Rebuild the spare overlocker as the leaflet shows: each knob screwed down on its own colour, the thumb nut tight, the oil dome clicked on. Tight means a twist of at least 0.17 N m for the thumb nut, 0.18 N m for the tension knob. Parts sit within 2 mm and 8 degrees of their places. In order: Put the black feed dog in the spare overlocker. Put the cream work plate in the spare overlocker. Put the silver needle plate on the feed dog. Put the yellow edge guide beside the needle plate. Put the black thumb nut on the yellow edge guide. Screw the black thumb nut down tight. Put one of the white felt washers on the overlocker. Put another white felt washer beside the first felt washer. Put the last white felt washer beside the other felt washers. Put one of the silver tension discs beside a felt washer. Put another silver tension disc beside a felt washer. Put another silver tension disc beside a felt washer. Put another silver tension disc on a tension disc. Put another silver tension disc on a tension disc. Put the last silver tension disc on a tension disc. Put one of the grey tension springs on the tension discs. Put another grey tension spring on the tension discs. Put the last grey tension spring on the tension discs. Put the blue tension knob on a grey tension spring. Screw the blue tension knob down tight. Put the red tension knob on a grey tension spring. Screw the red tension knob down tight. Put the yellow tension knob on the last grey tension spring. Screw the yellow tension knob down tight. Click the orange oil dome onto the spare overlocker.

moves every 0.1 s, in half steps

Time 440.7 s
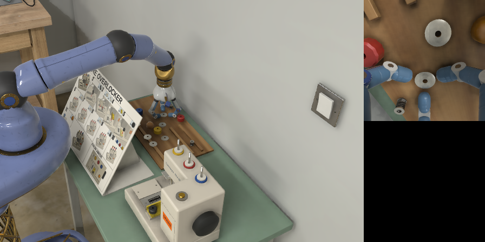C537 R492754595500600499406500534037t500474632i523513633m477513633e459648535

Rt500506500i496497500m504498500
Rm504498500
Ri496498500m504497500
Rt500502500i495498500m504497500
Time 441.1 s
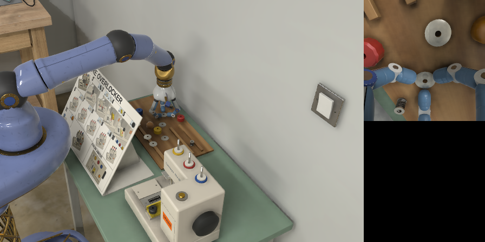C537 R492754595500600499406500534026t500479632i518510633m482510633e459648535

Rt500502500i496498500m504497500
Rt500503500i496498500m505498500
Rt500504500i496497500m505498500
Rt500500499i498499498m502499498
